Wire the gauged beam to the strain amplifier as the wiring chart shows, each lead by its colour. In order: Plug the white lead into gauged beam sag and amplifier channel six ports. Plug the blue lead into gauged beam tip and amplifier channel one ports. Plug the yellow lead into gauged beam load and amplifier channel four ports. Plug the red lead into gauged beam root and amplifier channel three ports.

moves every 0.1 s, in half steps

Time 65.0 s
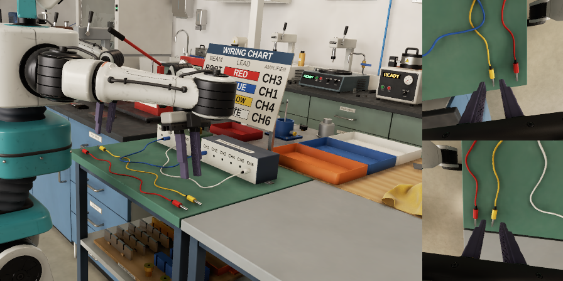C515 R492599526515597481577500564029e503533466 L409599628485597518423500436030e349518640

hold
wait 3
R502500504
hold
hold
hold
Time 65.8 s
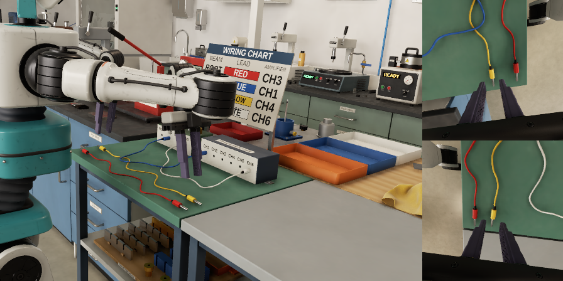C515 R493599526515597481577501564029e503533467 L409599628484597518423500436030e350518640

R502516501 L499514502
R503532500 L499530502
R503548500 L499546502
R504558498 L500556503503500500500
R501554498 L502552501
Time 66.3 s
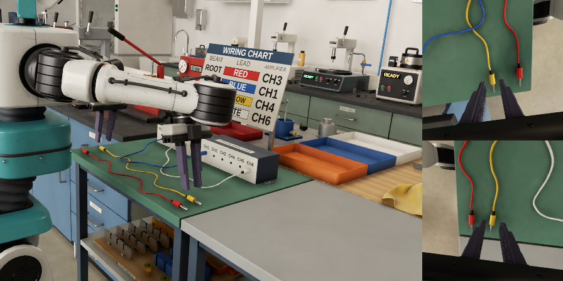C515 R493609526515597481577501564029e502538467 L408608628484597519423500436030e351522640

R500542497 L500542500
R498528499 L498528499
R500516500 L498516499
L501506498
hold
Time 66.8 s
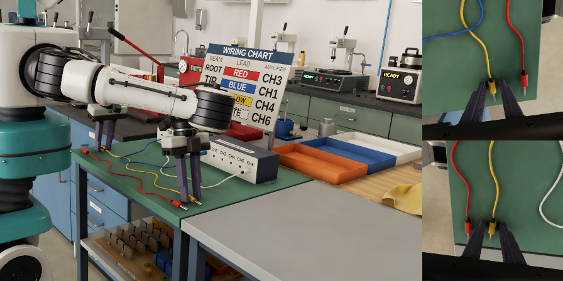C515 R493615526515597481577500564029e502540467 L408615628485597520423501436030e352525640

hold
R500502500500500500470 L500500500500500500470
hold
hold
hold
hold
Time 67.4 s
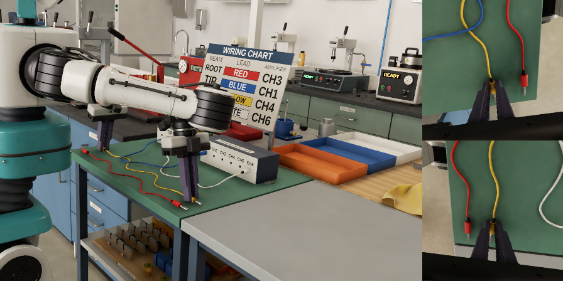C515 R493615526515597481577500564011e502540467 L408615628485597520423501436012e352525640

hold
R501500498
R500490500e502488504 L500490500
R500478500498498499500 L501476498500502500500e496484499
R500466500500484500500 L501464498500514500500
R502458501500470500500 L503458500500530500500
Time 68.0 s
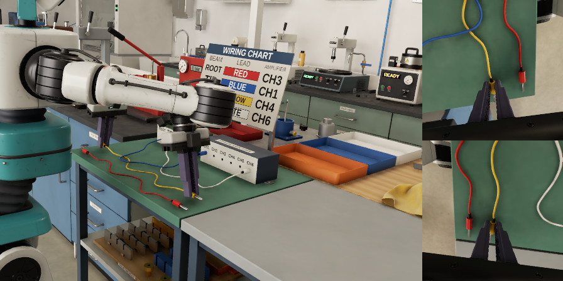C515 R493611526517597482573500568011e503538466 L409611628486597520420501440012e351523640

R502454507500464500500 L506456502500536500500
R505454514500464500500 L514456505500536500500
R510460523500464500500 L526462505499536502500
R513470533500462500500 L539470505499536502500
R514482541498462499500 L548482504500536500500e526484495
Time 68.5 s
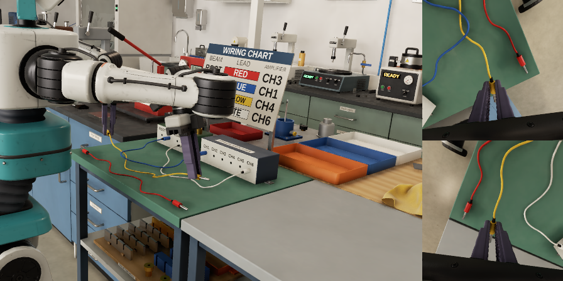C515 R495600530521597488548500587011e503533467 L413600629492597523405500468012e350518640

R514492544500464500500 L550490501501536498500
R515496547500464500500 L549496502501538498500
R515498549500462500500 L550500503500538500500
R517500551501462498500 L552502505500536500500
R516502548501462498500 L550502503500536500500
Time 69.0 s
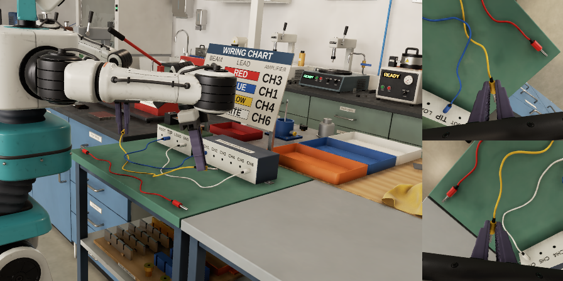C515 R499598543524597496514501599011e503532474 L427599629501597525400500503012e358517638

R513502548502462501500 L552498502501536498500
R512502550502464501500 L552498502500536497500
R513500548501464498500 L552500502498538499500
R513500548501462498500e499492522 L550502501500538500500e528498494
R515500549500462500500 L551500499501536498500
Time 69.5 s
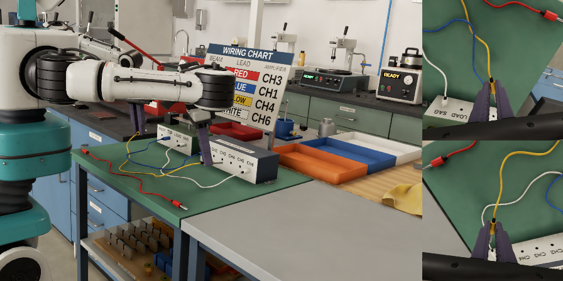C515 R503599556524597505479500598011e503531480 L441599630509597522407500538012e365518637

R513500548500462500500 L552500502501536498500
R512500547501462498500 L552502502500536500500
R513500545503464500500 L551502499500536500500
R513506545502464501500 L550506501501536498500
R513516543500466500500 L546514505500532497500
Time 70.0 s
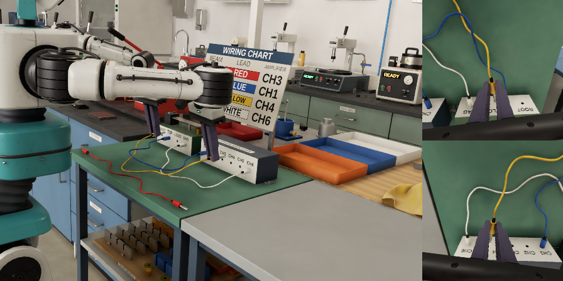C515 R508599570520597514443500582011e502532486 L457599629517597518428500570012e373520635

R515526537501478498500 L535524510500520500500
R516530525501492498500 L526530512
R512526514 L515528509
R508520506 L508520506
R503512502 L503512502
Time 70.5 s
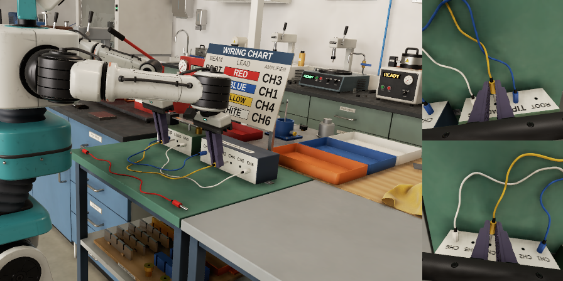C515 R511606577519597516435500576011e501535491 L463606632518597516435500576012e378525633

R502506501 L503506502
R502504501 Le501494498
hold
L500500500
hold
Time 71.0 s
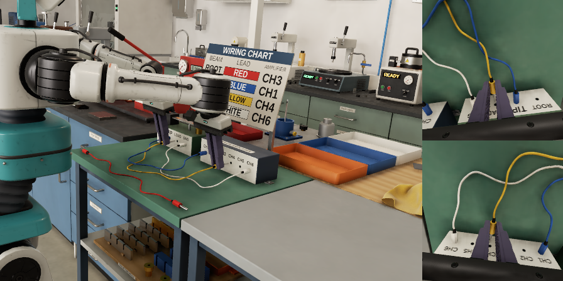C515 R511607577519597516435500576011e501536491 L463607632519597516435500576012e379525633

hold
R502498504 L503500502
R505498509 L506500505
R507498510 L508500503
R508498509 L509500505
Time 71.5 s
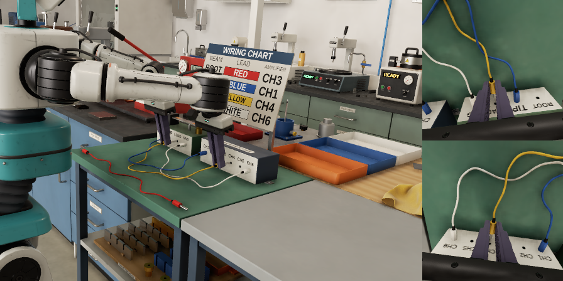C515 R513607579519597516435500576011e501536493 L465607633518597516435500576012e379525632

R510498507 L508500506
R508500509 L507500508
R507500508 L508500509
R508498509500498500500 L508500509
R510496510 L510498507
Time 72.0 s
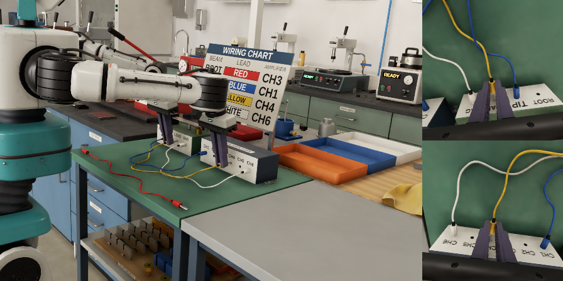C515 R515607580518597515434500575011e500536495 L467607635518597516435500576012e381526631

R510496510 L510498507
R510496510 L508498506
R510496510 L510498507
R511498511 L513500510
R511498511 L513500510
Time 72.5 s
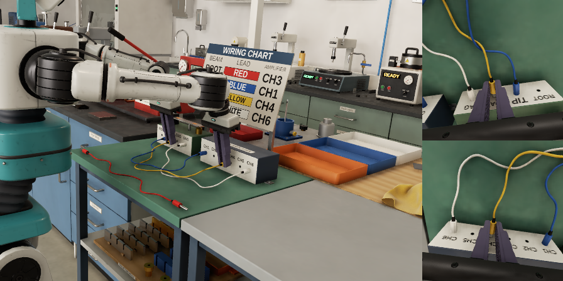C515 R517607582518597515434500575011e499536497 L469607637518597516434500575012e383527630

R511498511 L511500509
R513498513 L513500510
R515498517 L516500512
R518500519 L517500513
R518500519 L518500516
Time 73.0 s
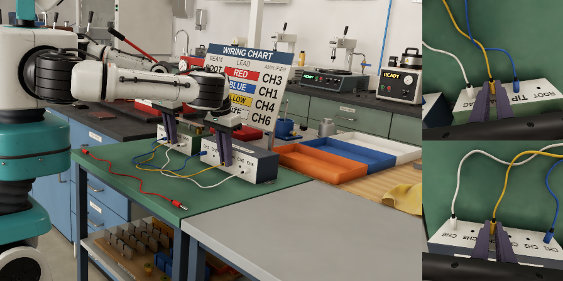C515 R518607584518597514434501575011e498536499 L470607638517597515434500575012e385527629

R517500518 L519500515
R515500517 L519500515
R515500517 L516500512
hold
L514500511
R510500513 L511500509
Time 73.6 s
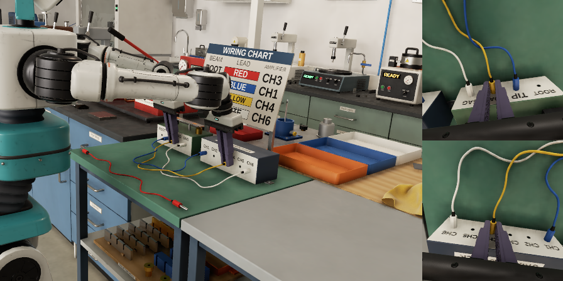C515 R519607584517597514434501575011e498536501 L471607639517597515434499576012e387528628

R508500509 L506500505
R505500506 L503500502
R502498504 L500500500
R497498500 L495500496
R494498498 L495500494
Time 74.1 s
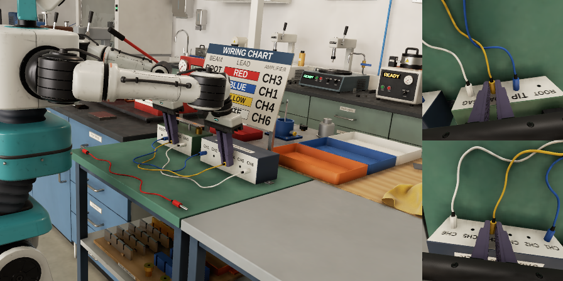C515 R519607584518597515434501575011e499536499 L471608639519597516435500576012e385528630

L493498492
hold
hold
R496498499 L497498498
R497498500500500500518 L500498500497500500518e508494496
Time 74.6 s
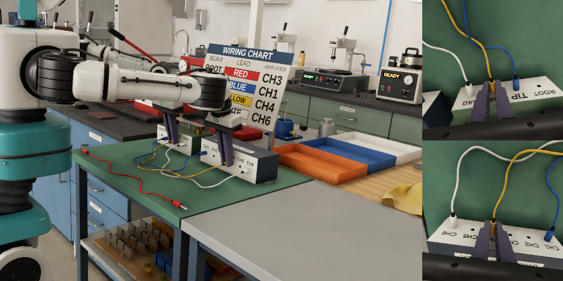C515 R519607584519597516434500575011e499536499 L471608639519597516435500576012e384528630

L502498501
R497498500
hold
hold
hold
R501500498 L500500500
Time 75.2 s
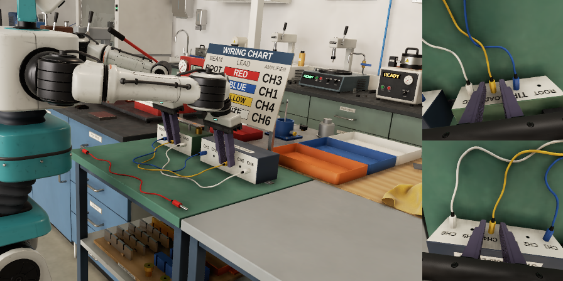C515 R519607584519597516434500575029e499536499 L471607639519597515435501576030e385527629

R500492497 L500492500
R496480495500502500500 L498482496
R493468487500512500500 L488468493500490500500
R487462475500522500500 L473460489500478500500
R481472460500528500500e509478472 L457470484500470500500
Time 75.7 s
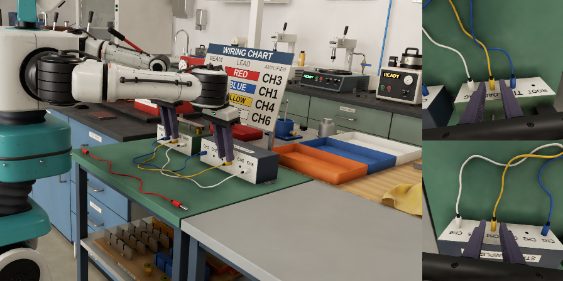C515 R517601581520597514441500581029e500533496 L469601637518597517429501570030e382523631

R476488449500534500500 L445484483499466502500
R474498445499536502500 L441496485499464502500
R473502446499534502500 L441504488499464502500
R473500446500534500500 L443504486499464502500
R473498446500536500500 L441502485500464500500
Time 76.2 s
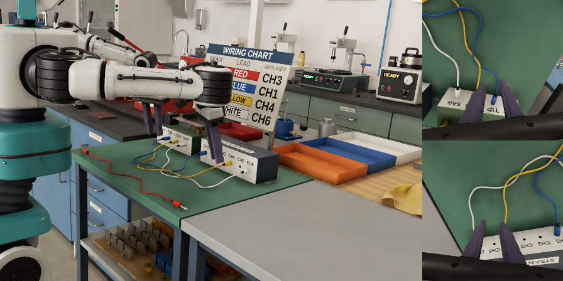C515 R510599566524597508470500595029e502531487 L453599633511597521409501542030e373519634

R476496446499536502500 L439500484500464500500
R476498446499536502500 L438500482499464502500
R473500446499536502500 L439500481499464502500
R473502446499536502500 L439500481499464502500
R472500448499536502500 L440498479499464502500e476490504
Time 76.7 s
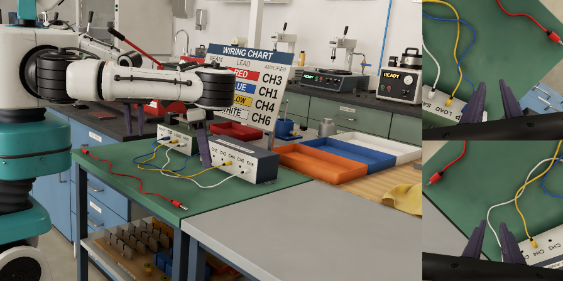C515 R502599551525597499505500600029e503531479 L436599629503597524400501509030e364518637

R472500445499536502500 L441498478499464502500
R472500445500534500500 L439500478499464502500
R472502445500534500500 L439504478499464502500
R474502445499536502500 L439500481499464502500
R476502446499536502500 L441498482500464500500
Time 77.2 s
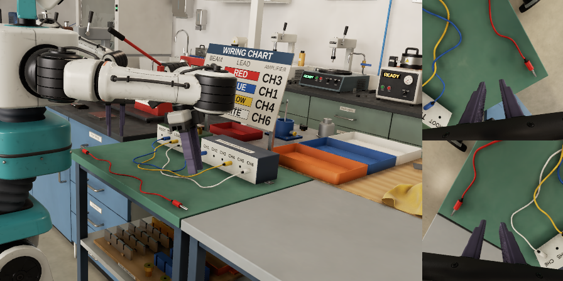C515 R494599536523597491538499593029e503532471 L419599623495597523403501474030e356517639

R476500446497536500500 L441498482500464500500e469494501
R473498446497536500500 L443500482499464502500
R473496446500534500500 L445502480500466503500
R475498450500532500500 L446500478500468503500
R479500459499528502500 L452498481499472502500
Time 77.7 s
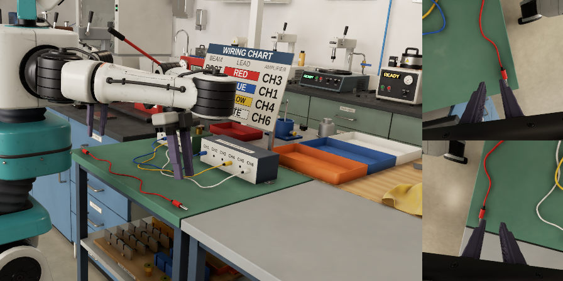C515 R487598522519597484566499575029e502533463 L403599618487597521417501444030e347517639

R482500468499522502500 L463500486500478500500
R486500479500514500500 L476502492500486500500
R493500487500508500500 L486500495499492502500
L492500497499496502500
hold
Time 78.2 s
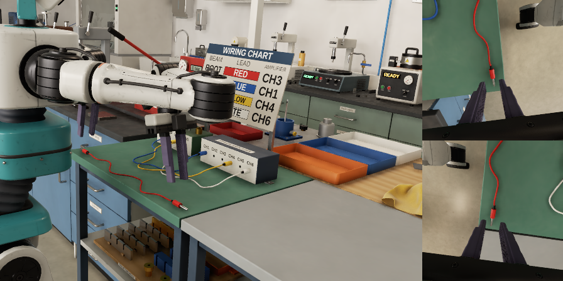C515 R484598516517597482575499566029e502533459 L397599616485597518425501434030e343517640

hold
R500500500
R500502500e499492504 L500502500
R501516498 L502514501
R501532498 L502528501
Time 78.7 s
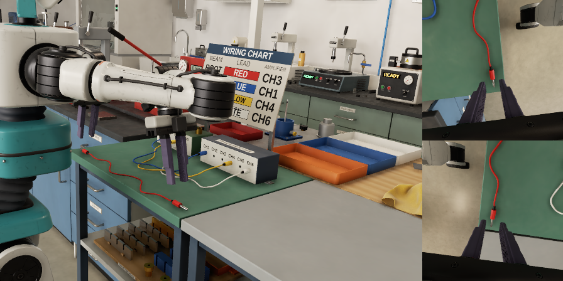C515 R484601516517597482575500566029e502533459 L397601616484597518425500434030e344517640

R500550500499500502500 L502544501
R498562503497500500500 L503554502502500501500
R496558502 L503552502
R498544499 L502542501
R498528499 L502528501
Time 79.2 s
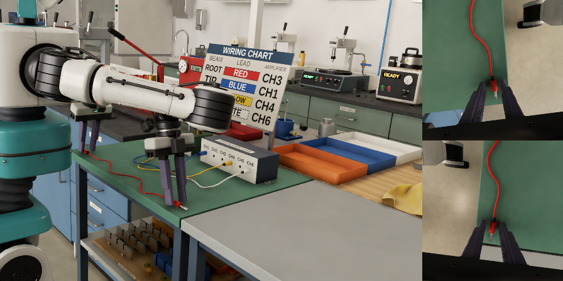C515 R484615516516597480575501566029e502539461 L397614616484597519425500434030e347524640

R498516499 L500516500
R500508500 L500508500
hold
R500508500502500501471 L502500501500500500470
hold
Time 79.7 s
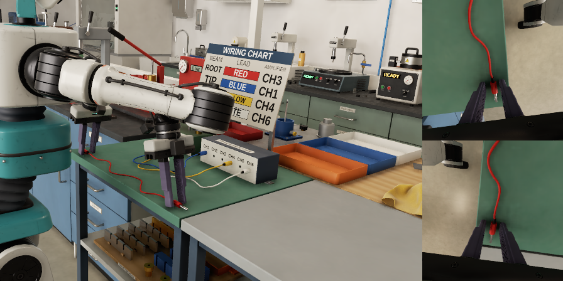C515 R484615516517597481575500566030e501540461 L397615616484597519425500434030e348525640

hold
hold
hold
hold
R501506498
R501496498 L500490500
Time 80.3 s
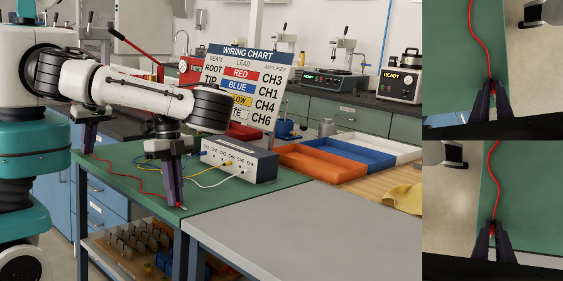C515 R484615516516597481575500566012e501540460 L397615616484597519425500434012e348525640

R501482498500498500500 L497476500500502500500e491482498
R502460501500484500500e501480498 L499460502500516500500
R501444506498470499500 L500450503499530502500
R503440515498464499500 L508450506499536502500
R506446528499464502500 L516456512500536500500
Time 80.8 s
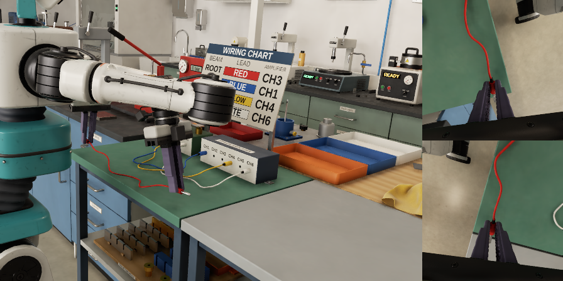C515 R484604518520597485561500579011e502535460 L398605617488597521414500450012e344519640

R513462543499464502500 L527462521500536500500
R518478555500464500500 L535472527500538500500
R519490560500462500500 L542484530500538500500
R519498560501462498500 L546494533502536501500
R519502560501464498500 L546498533502536501500
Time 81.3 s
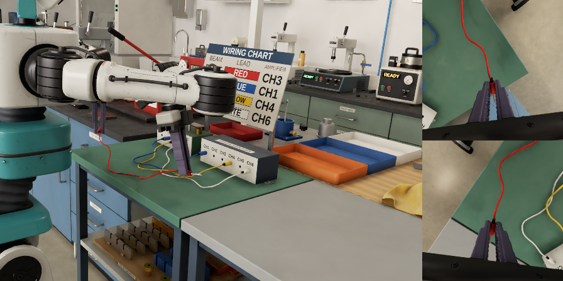C515 R488598531523597491532501595012e503532469 L407598623495597524402500480012e345516639

R515502562500464500500 L547500534501538498500
R514502564502464501500 L547502534500538497500
R513504565503462500500 L547502534500538500500e511498499
R512504563501462498500e500494530 L547502534500538500500
R514500561501464498500 L546500533501536498500
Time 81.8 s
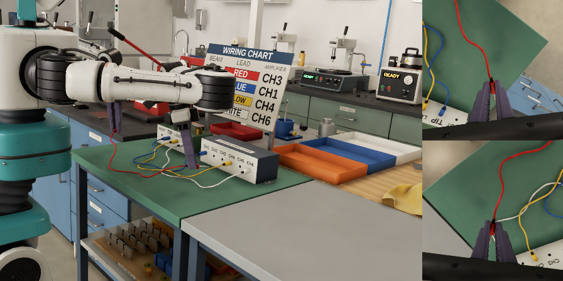C515 R493599550525597500494501600012e503532479 L421598633504597524402499519012e348517639

R514498561502464501500 L545500530501536498500
R514500561502464501500 L545500530501538498500
R515502562501462498500 L545500530500538500500
R517500566501462498500 L544502531500538500500e517500501
R517500566501464498500 L544504531501538498500
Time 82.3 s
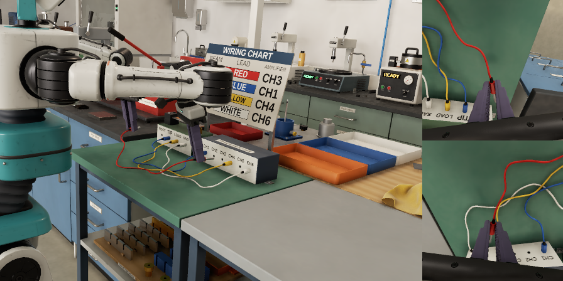C515 R497599567523597509460501591012e502531489 L434599641512597521415500552012e352518639

R518502565501464498500 L544504531501536498500
R516510561500464500500 L542508530500536500500
R516514558502466501500 L541510529501534498500
R514524544503480500500 L534522521501522498500
R513530525 L525530517
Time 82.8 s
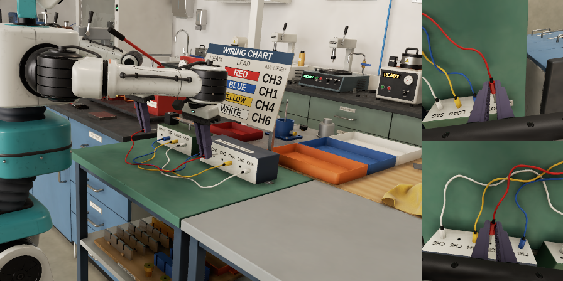C515 R502603583519597516435500576012e499533498 L445602649519597516434500575012e359521639

R510528513 L517530511
R508520506 L508524509
R505512504 L504516505
R502508501 L502508504
R500504500
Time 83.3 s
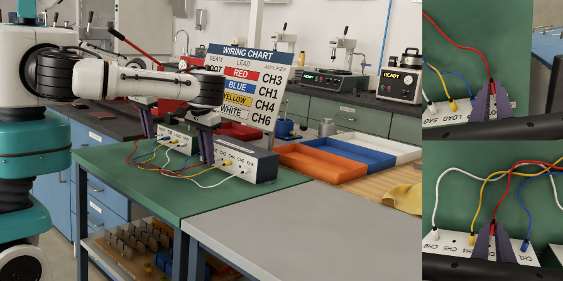C515 R504608585520597516435500576011e498535500 L448608651519597516435500576012e362524639

hold
hold
R502498501500498500500 L502500501
R505496504499498502500 L503500502
R506494505 L508500503
